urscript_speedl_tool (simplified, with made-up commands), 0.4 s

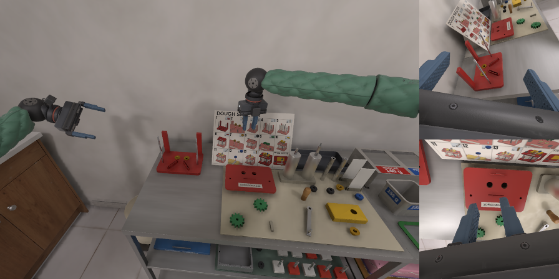R 176 424 681, -1 100 1, 98 1 19, 32. L -449 368 619, 95 31 8, -11 55 -83, 110. Base. Camera 1567, 0 59 81, 100 0 0

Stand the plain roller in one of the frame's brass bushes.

right: speedl(in_tool([-0.116, 0.266, -0.010, -0.01, 0.00, 0.36]), a=5)
right: rq_move(181)
left: speedl(in_tool([0.001, -0.001, 0.002, 0.00, 0.00, 0.00]), a=5)
left: rq_move(0)
set_base([0.000, 0.000, 0.000])
